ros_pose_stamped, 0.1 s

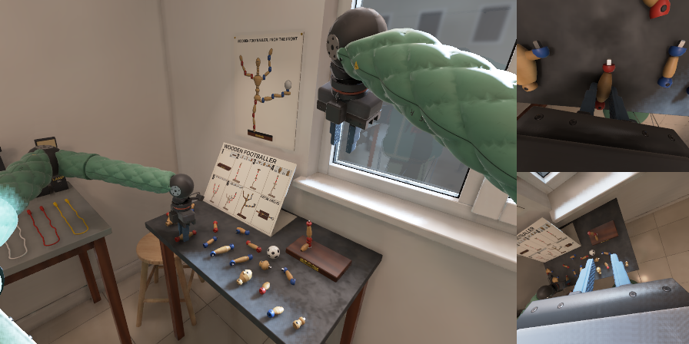R 726 -174 475, 39 16 -91, -8 -98 -20, 29. L 604 340 15, -5 0 -100, -10 -100 0, 22. Camera 216 -413 630, 66 64 -39, 70 -72 2
right_pose: {position: {x: 0.7257, y: -0.1739, z: 0.4750}, orientation: {x: -0.975, y: 0.061, z: -0.193, w: 0.093}}
right_gripper: {position: 0.0293}
left_pose: {position: {x: 0.6041, y: 0.3398, z: 0.0150}, orientation: {x: -0.999, y: 0.049, z: 0.023, w: 0.000}}
left_gripper: {position: 0.0217}

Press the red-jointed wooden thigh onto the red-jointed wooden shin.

right_pose: {position: {x: 0.7256, y: -0.1740, z: 0.4752}, orientation: {x: -0.975, y: 0.062, z: -0.193, w: 0.093}}
left_pose: {position: {x: 0.6049, y: 0.3384, z: 0.0249}, orientation: {x: -0.999, y: 0.049, z: 0.019, w: 0.001}}
left_gripper: {position: 0.0005}
